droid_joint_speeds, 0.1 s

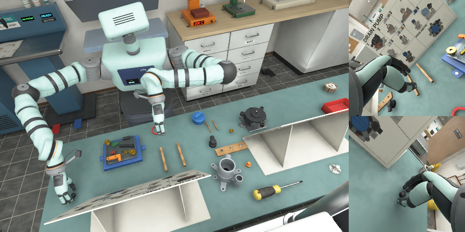R joints 102 70 -97 88 -118 49 -145, 664 -274 17, 0 0 -100, 100 8 0, 25, tips 13 21 105, 18 59 105, 3 59 105. L joints 105 59 -66 126 110 -120 136, 486 98 136, 0 0 -100, -99 -13 0, 29, tips 12 -19 104, 17 -60 106, 4 -60 105. Torso joints 156. Base. Camera 973 164 738, -67 0 -74, 9 99 -8

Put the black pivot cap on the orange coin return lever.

[-0.02, -0.01, 0.00, -0.01, -0.01, -0.02, 0.01, 0.69, 0.000, 0.000, 0.000, 0.000, 0.000, 0.000, 0.000, 0.000, 0.000, 0.00, 0.00, 0.00, 0.00, 0.00, 0.00, 0.00, 0.64, 0.000, 0.000, 0.000, 0.000, 0.000, 0.000, 0.000, 0.000, 0.000, 0.000, 0.000, 0.000, 0.00]
